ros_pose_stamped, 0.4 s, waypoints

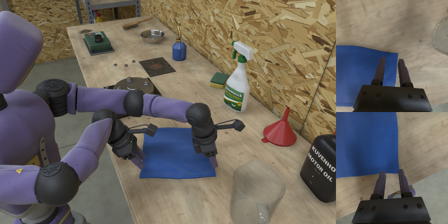R 325 160 62, 44 19 -88, 39 -92 -1, 27. L 524 244 60, 28 12 -95, 39 -92 0, 27. Camera 608 -323 659, -30 74 -60, 93 37 -1
right_pose: {position: {x: 0.3247, y: 0.1596, z: 0.0617}, orientation: {x: -0.950, y: -0.193, z: -0.242, w: 0.052}}
right_gripper: {position: 0.0268}
left_pose: {position: {x: 0.5244, y: 0.2439, z: 0.0602}, orientation: {x: -0.968, y: -0.195, z: -0.153, w: 0.032}}
left_gripper: {position: 0.0271}

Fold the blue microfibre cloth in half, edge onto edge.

right_pose: {position: {x: 0.3275, y: 0.1596, z: 0.0195}, orientation: {x: -0.949, y: -0.193, z: -0.245, w: 0.052}}
left_pose: {position: {x: 0.5253, y: 0.2446, z: 0.0176}, orientation: {x: -0.968, y: -0.195, z: -0.153, w: 0.032}}
